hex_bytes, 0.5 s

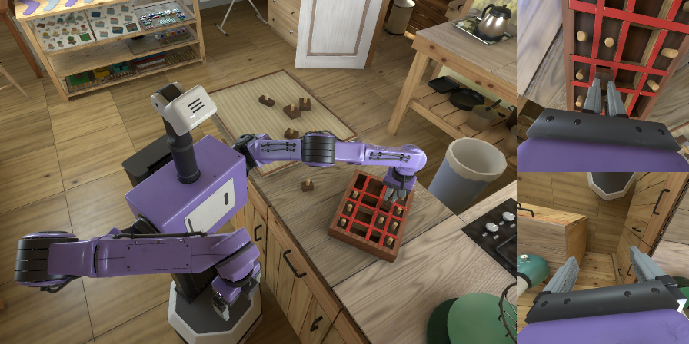R -46 730 269, 0 100 0, 64 0 77, 94. L 482 948 706, 0 100 0, -87 0 49, 14. Base. Camera 1067, 0 75 66, 100 0 0

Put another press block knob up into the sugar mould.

8008008008008008000007E67F8875800800800E7D800800800
